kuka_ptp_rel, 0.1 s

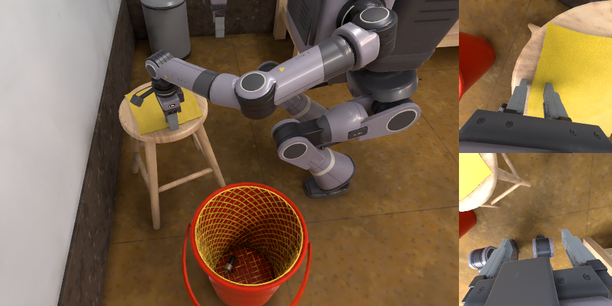R joints 104 43 -101 121 -82 83 -104, 363 -166 601, 0 0 -100, 0 -100 0, 94. L joints 73 20 -83 65 76 -84 -117, 540 146 464, 0 -1 -100, 31 -95 0, 32. Torso joints 5. Camera 448 881 1169, -8 -64 -76, -99 12 0

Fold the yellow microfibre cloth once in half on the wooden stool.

L: GRIP(21.6)
